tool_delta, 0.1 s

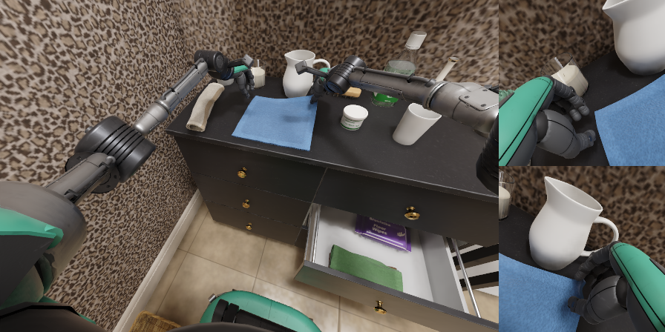R 204 360 600, -11 93 34, 28 -30 91, 24, tips 15 28 125, 20 66 125, 4 66 125, -13 64 122, -28 65 109. L -19 366 663, 27 95 15, -31 23 -92, 22, tips 15 -28 124, 21 -65 125, 4 -65 125, -13 -65 122, -28 -67 109. Base. Head 18 42. Camera 1263, -4 77 64, 100 5 0

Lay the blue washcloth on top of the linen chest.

R501502497501500500504t500500499i500505499m500504500r500502500l500503500 L501499496499500500501t500500500i500499500m500499500r500499500l500499500
